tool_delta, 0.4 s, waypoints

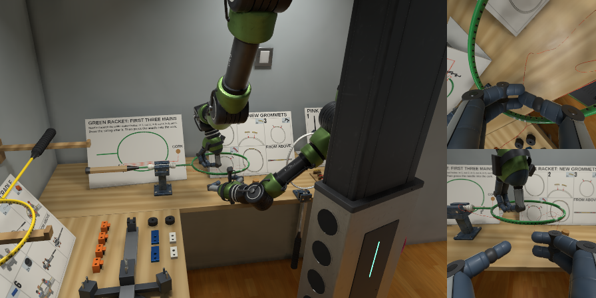R 22 649 1121, -19 24 95, 97 -10 22, 29, tips 0 -23 130, 12 22 131, -12 22 131. L -49 660 1255, -20 97 15, 78 25 -57, 0, tips 0 4 129, 12 -4 131, -12 -4 131. Base. Camera 1561, 1 42 91, 100 -3 0

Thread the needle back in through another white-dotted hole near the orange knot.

R500500500500500500501t500500499i500500500m500500499 L493500502t500498498i500503499m500502498 B500500500
